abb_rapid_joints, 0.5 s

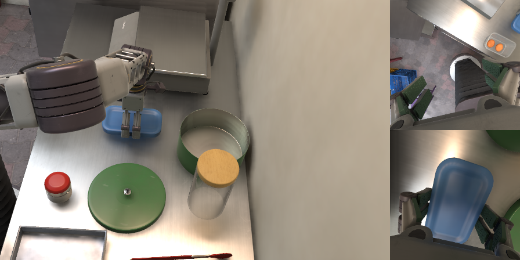R joints -42 129 21 111 110 -56 81, 515 -349 34, 0 0 -100, -71 -71 0, 97. L joints 117 39 -87 113 -62 99 -103, 422 73 311, -1 0 -100, 0 -100 0, 112. Torso joints 355. Camera -3 -928 966, 53 36 -77, 70 -70 15
T_ROB_R: MoveAbsJ [-42.0,129.1,21.2,110.6,110.4,-56.1,80.7], vmax, fine, tool0;
T_ROB_R: g_MoveTo 96.9;
T_ROB_L: MoveAbsJ [117.0,38.7,-87.0,112.9,-62.4,99.3,-102.9], vmax, fine, tool0;
T_ROB_L: g_MoveTo 112.0;
Set_torso [354.9];

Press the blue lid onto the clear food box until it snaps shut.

T_ROB_R: MoveAbsJ [-37.2,127.6,24.5,111.7,112.9,-63.4,67.9], vmax, fine, tool0;
T_ROB_R: g_MoveTo 84.9;
T_ROB_L: MoveAbsJ [116.9,38.6,-87.1,112.8,-62.5,99.3,-102.9], vmax, fine, tool0;
